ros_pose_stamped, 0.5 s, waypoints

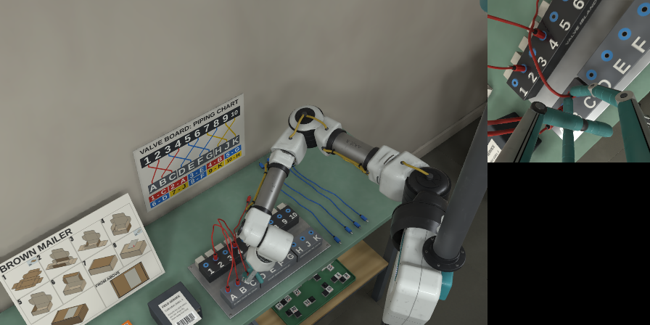R 461 -91 86, 35 -18 -92, -82 42 -40, 35, tips 0 53 155, 9 4 199, -8 4 201. Base. Camera 153 752 1565, 23 -63 -74, -95 -32 -2
pose: {position: {x: 0.4607, y: -0.0909, z: 0.0863}, orientation: {x: -0.510, y: 0.836, z: -0.172, w: 0.106}}
gripper: {position: 0.0352}
thumb: {thumb_x: 0.0000, thumb_y: 0.0532, thumb_z: 0.1546}
index: {index_x: 0.0088, index_y: 0.0039, index_z: 0.1988}
middle: {middle_x: -0.0085, middle_y: 0.0038, middle_z: 0.2005}
base: {forward: 0.0000, left: 0.0000, turn_left: 0.000}

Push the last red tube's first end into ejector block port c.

pose: {position: {x: 0.4583, y: -0.0916, z: 0.0753}, orientation: {x: -0.511, y: 0.837, z: -0.168, w: 0.103}}
gripper: {position: 0.0398}
thumb: {thumb_x: 0.0000, thumb_y: 0.0535, thumb_z: 0.1547}
index: {index_x: 0.0028, index_y: 0.0109, index_z: 0.1998}
middle: {middle_x: -0.0035, middle_y: 0.0148, middle_z: 0.2015}
base: {forward: -0.0001, left: -0.0001, turn_left: 0.000}
